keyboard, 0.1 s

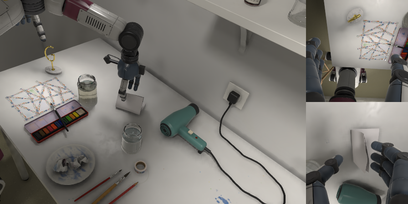R -18 647 734, 0 100 0, 27 0 96, 52, tips 0 -36 145, 23 34 147, 0 34 146, -23 34 147. L -389 506 875, 0 100 0, 71 0 -70, 126, tips 0 76 145, 23 -74 147, 0 -74 147, -23 -74 147. Camera 1481, 9 68 73, 99 -13 0

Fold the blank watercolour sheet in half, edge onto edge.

R> a2 f2 s3 e1 x22 thumb 0 4 0 index 0 -4 0 middle 0 -4 0 ring 0 -4 0
